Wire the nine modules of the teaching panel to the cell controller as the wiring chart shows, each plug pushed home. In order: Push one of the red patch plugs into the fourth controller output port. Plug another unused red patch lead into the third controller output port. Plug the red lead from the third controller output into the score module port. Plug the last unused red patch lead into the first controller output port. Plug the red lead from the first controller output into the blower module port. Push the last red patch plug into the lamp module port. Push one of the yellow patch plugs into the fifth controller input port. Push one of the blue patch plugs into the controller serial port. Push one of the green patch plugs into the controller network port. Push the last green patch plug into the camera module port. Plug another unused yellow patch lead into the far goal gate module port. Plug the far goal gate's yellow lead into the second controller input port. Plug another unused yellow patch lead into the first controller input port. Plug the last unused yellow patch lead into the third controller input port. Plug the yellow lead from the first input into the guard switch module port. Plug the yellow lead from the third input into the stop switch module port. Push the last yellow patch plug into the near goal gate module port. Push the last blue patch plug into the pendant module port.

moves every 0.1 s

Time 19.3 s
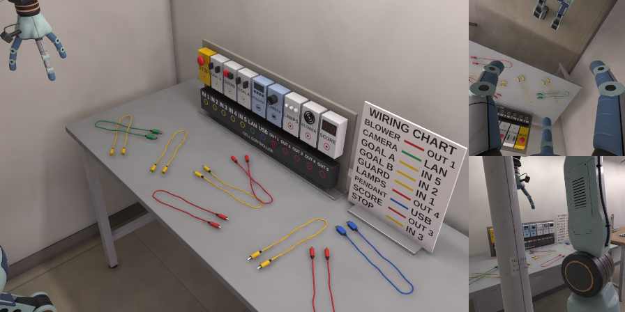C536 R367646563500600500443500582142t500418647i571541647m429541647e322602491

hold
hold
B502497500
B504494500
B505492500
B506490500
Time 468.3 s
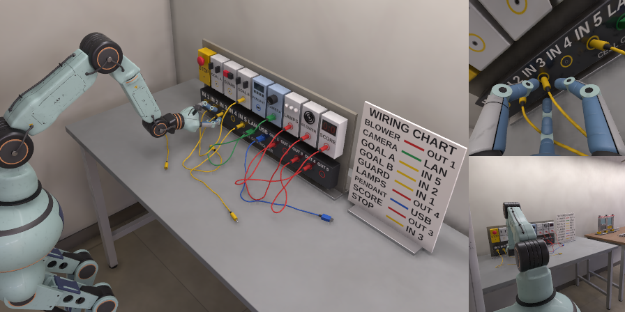C536 R482740647580521556509588454033t500477647i520512647m477514647e402649589

Rm502498500
Rm502499500
Rm502499500
Rt500505500i496498500m505497500
R501500501m505497500
R502499501t500505500i496498500m505497500
Rt500505500i495497500m505497499
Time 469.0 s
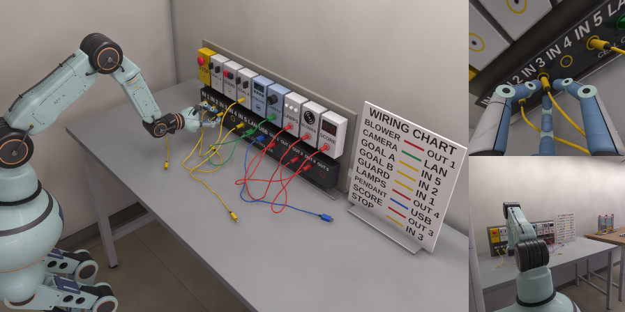C536 R482740648580521556509588454022t500482647i517510647m483510647e402649589

R501499500t500505500m505497499
Rt500505500i495497500m505497500
Rt500505500i495497500m504497500
Rt500505500i495497500m504497500
Rt500500499i495497500m505497500
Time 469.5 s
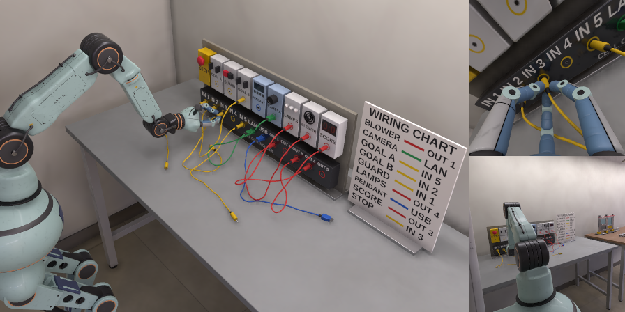C536 R483740648581521556509588454009t500488647i511507647m489507647e402649589

Rt500506497i492496496m507495496
Rt500513493i484490489m516490490
Rt500509497i490494494m510494494
Rt500507498i492496496m508496496
R502500502i493496496
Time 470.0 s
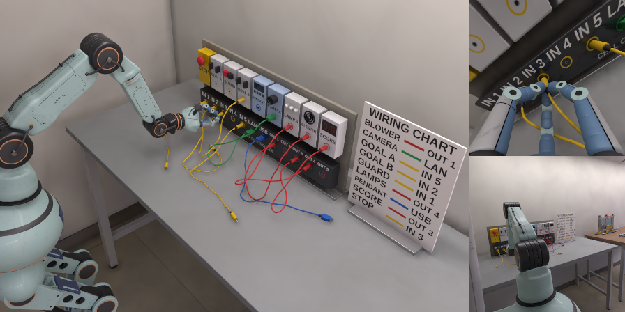C536 R482740647581521556509588454006t500489647i509505647m491506647e402649589

R504500503
R506500505
R508500506
R508500507
R509500508
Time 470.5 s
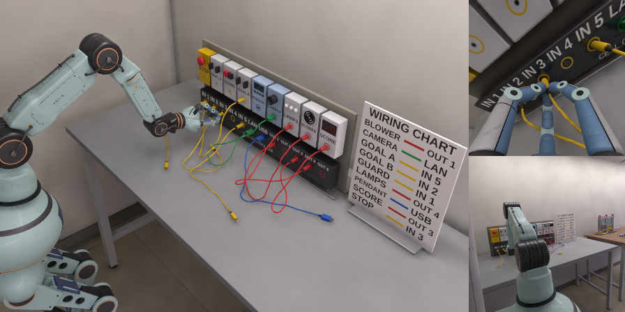C536 R483740648581521556509588454006t500490646i509507646m491507647e402649589

R510500508
R510501507
hold
hold
hold
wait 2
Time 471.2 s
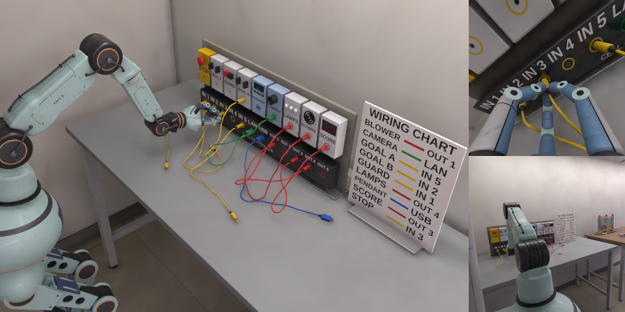C536 R484740649580521556509588454006t500490647i510507646m490507647e403650589

R504501502
R500501499
R500501499
hold
hold
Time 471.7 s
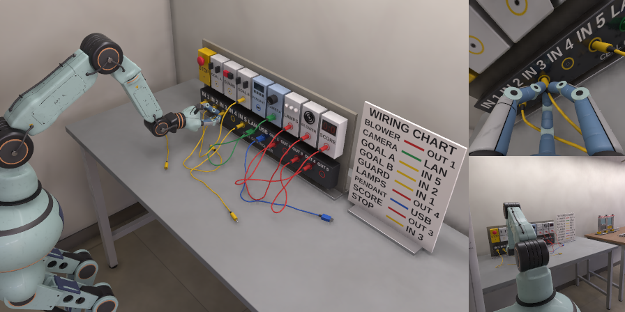C536 R484740648580521556509588454006t500489647i509506646m491506647e403649589

Rt500506497
Rt500502498i497498498m503497497
R501501500t500494499i505502500m495502499
Rt500489499i510505500m490505499
Rt500489500i511506501m490506501
Ri508505501m490506501
Rm493504500
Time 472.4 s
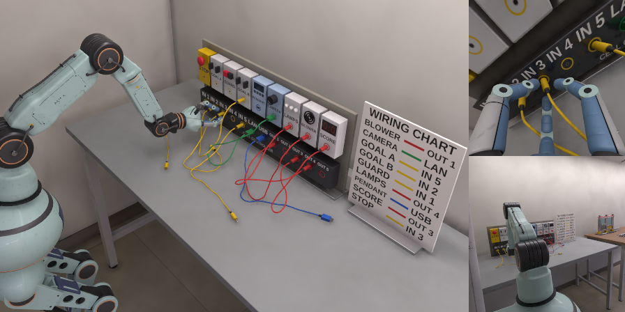C536 R484740648581521556509588454030t500477647i520511647m480512647e403650589

Ri501501500m495503500
hold
hold
R497493498m500500501
R494486494
